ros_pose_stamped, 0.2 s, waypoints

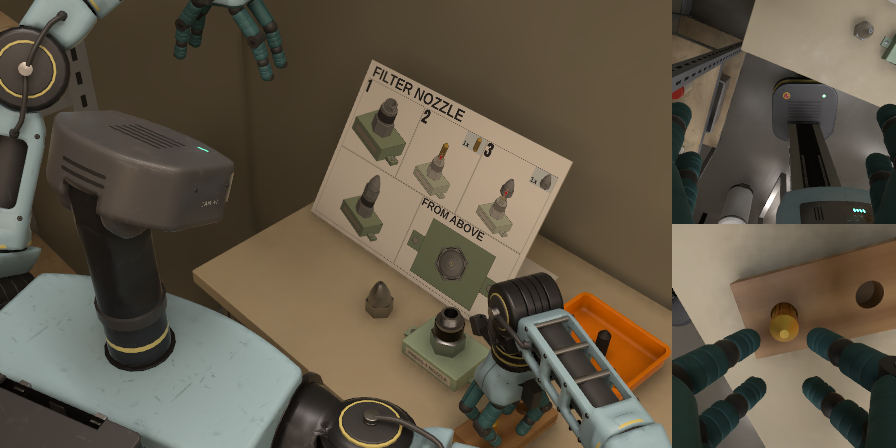R 344 -320 75, 0 0 -100, 76 -65 0, 28, tips 18 -22 130, 19 22 130, -19 20 130, -19 -20 130. L 474 141 448, 0 0 -100, 0 -100 0, 112, tips 19 66 131, 19 -66 131, -19 -66 131, -19 66 131. Base. Camera -373 -413 992, 70 33 -64, 43 -90 0
right_pose: {position: {x: 0.3443, y: -0.3197, z: 0.0751}, orientation: {x: 0.907, y: 0.421, z: -0.001, w: 0.001}}
right_gripper: {position: 0.0279}
right_thumb: {thumb_x: 0.0182, thumb_y: -0.0222, thumb_z: 0.1301}
right_index: {index_x: 0.0186, index_y: 0.0219, index_z: 0.1300}
right_middle: {middle_x: -0.0186, middle_y: 0.0204, middle_z: 0.1295}
right_ring: {ring_x: -0.0186, ring_y: -0.0202, ring_z: 0.1298}
left_pose: {position: {x: 0.4741, y: 0.1411, z: 0.4485}, orientation: {x: -1.000, y: -0.001, z: 0.000, w: 0.000}}
left_gripper: {position: 0.1117}
left_thumb: {thumb_x: 0.0186, thumb_y: 0.0661, thumb_z: 0.1310}
left_index: {index_x: 0.0186, index_y: -0.0661, index_z: 0.1310}
left_middle: {middle_x: -0.0186, middle_y: -0.0661, middle_z: 0.1310}
left_ring: {ring_x: -0.0186, ring_y: 0.0661, ring_z: 0.1310}
base: {forward: 0.0000, left: 0.0000, turn_left: 0.000}

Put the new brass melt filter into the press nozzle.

right_pose: {position: {x: 0.3453, y: -0.3194, z: 0.0567}, orientation: {x: 0.907, y: 0.421, z: 0.000, w: 0.002}}
right_gripper: {position: 0.0327}
right_thumb: {thumb_x: 0.0187, thumb_y: -0.0239, thumb_z: 0.1306}
right_index: {index_x: 0.0186, index_y: 0.0241, index_z: 0.1311}
right_middle: {middle_x: -0.0186, middle_y: 0.0246, middle_z: 0.1306}
right_ring: {ring_x: -0.0186, ring_y: -0.0245, ring_z: 0.1309}
left_pose: {position: {x: 0.4741, y: 0.1410, z: 0.4484}, orientation: {x: -1.000, y: -0.001, z: 0.001, w: 0.000}}
base: {forward: -0.0001, left: 0.0000, turn_left: 0.000}
